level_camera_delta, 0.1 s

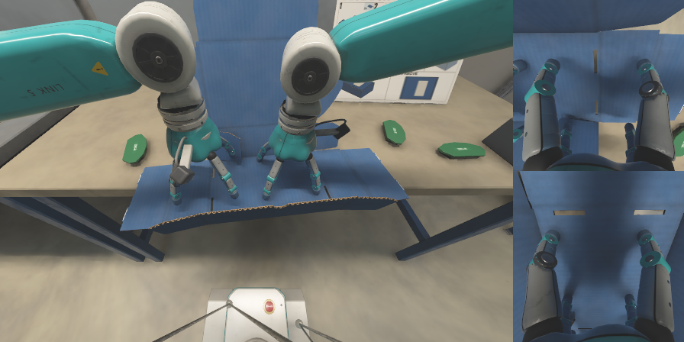R 65 294 240, 0 100 0, -62 0 -78, 126, tips 0 -73 123, 73 0 123, 0 73 123, -73 0 123. L -99 269 216, 1 100 0, -62 1 -78, 126, tips 0 73 123, 73 0 123, 0 -73 123, -73 0 123. Base. Head 0 50. Camera 1106, 0 77 64, 100 0 0

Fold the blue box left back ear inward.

R500509499500500500492t500504501i492500503m500493502r499500500 L481501490500500500500t500500500i500500500m500499500r500500500 B500500500
